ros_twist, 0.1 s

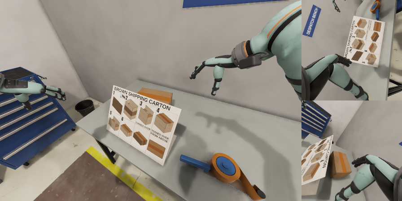R 496 -88 386, 5 18 -98, 79 59 14, 81, tips 13 -10 103, 18 89 104, 3 89 105. L 351 458 341, 24 24 -94, -71 71 0, 81, tips 13 11 103, 18 -89 104, 4 -89 106. Base. Head 12 31. Camera 155 20 567, 76 18 -63, 21 -98 -3

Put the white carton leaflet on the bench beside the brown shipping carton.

right_twist: {linear: {x: -0.099, y: -0.197, z: 0.012}, angular: {x: -0.58, y: -0.49, z: 0.95}}
right_gripper: {position: 0.081}
right_thumb: {thumb_x: 0.000, thumb_y: 0.000, thumb_z: 0.000}
right_index: {index_x: 0.000, index_y: 0.000, index_z: 0.000}
right_middle: {middle_x: 0.000, middle_y: 0.000, middle_z: 0.000}
left_twist: {linear: {x: 0.000, y: 0.000, z: 0.000}, angular: {x: 0.00, y: 0.00, z: 0.00}}
left_gripper: {position: 0.081}
left_thumb: {thumb_x: 0.000, thumb_y: 0.000, thumb_z: 0.000}
left_index: {index_x: 0.000, index_y: 0.000, index_z: 0.000}
left_middle: {middle_x: 0.000, middle_y: 0.000, middle_z: 0.000}
cmd_vel: {linear: {x: 0.000, y: 0.000}, angular: {z: 0.00}}
head: {pan: 0.00, tilt: 0.00}
